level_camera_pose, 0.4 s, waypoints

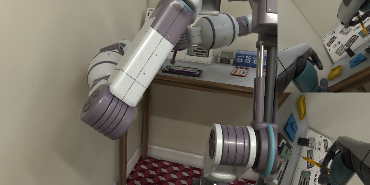R 209 298 1429, 57 35 74, -72 -22 66, 0, tips 26 45 134, 28 67 135, 9 56 78. L -46 375 1366, 4 73 68, -15 68 -72, 15, tips 24 -33 133, 26 -83 135, 8 -54 93. Base. Camera 1254, 1 37 93, 100 -3 0
R552575607557535574428478566000t500500500i500500500m500500500 L488594591504573568485568428015t500500500i500500500m500500500 B500500500

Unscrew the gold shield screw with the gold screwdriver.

R548574604552520583417486555000t501506497i501494496
